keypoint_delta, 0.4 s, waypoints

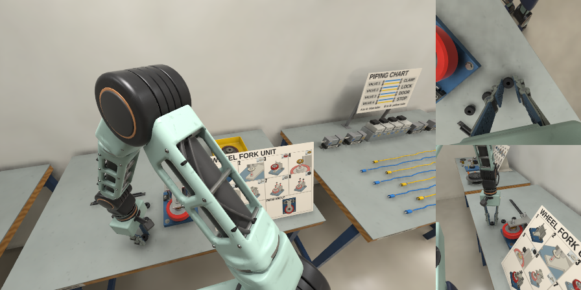R -277 692 275, 0 100 0, -17 0 -99, 26. Base. Camera 715, 0 66 75, 100 0 0

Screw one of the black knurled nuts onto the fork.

R506437504485500489512500510 B500500500
